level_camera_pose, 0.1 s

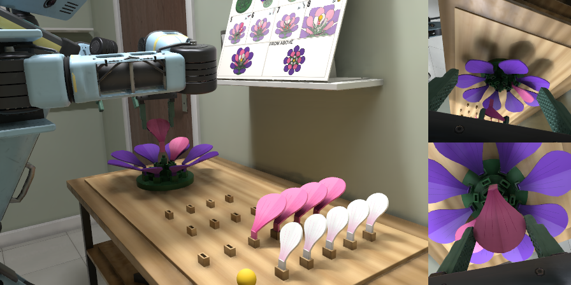R -170 167 1087, -2 100 3, -94 -1 -34, 68. L -316 126 1241, 25 90 -36, 80 2 60, 110. Base. Camera 351, -1 21 98, 100 4 0
R458542522498600503406499466068 L421532560525590464580502560110 B500500500

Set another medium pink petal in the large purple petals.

R452541534498600504412500452058 L421531560525590464580502560110
